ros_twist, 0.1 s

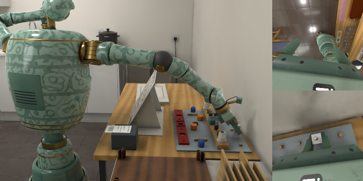R 235 -880 49, 18 -56 -81, -95 -30 0, 24. L 394 295 369, 0 0 -100, 0 -100 0, 110. Base. Camera -1059 -907 609, 88 37 -28, 38 -92 -2

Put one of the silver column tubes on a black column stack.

right_twist: {linear: {x: 0.006, y: 0.007, z: 0.089}, angular: {x: 0.00, y: 0.00, z: 0.00}}
right_gripper: {position: 0.000}
left_twist: {linear: {x: 0.000, y: 0.000, z: 0.000}, angular: {x: 0.00, y: 0.00, z: 0.00}}
left_gripper: {position: 0.110}
cmd_vel: {linear: {x: 0.000, y: 0.000}, angular: {z: 0.00}}
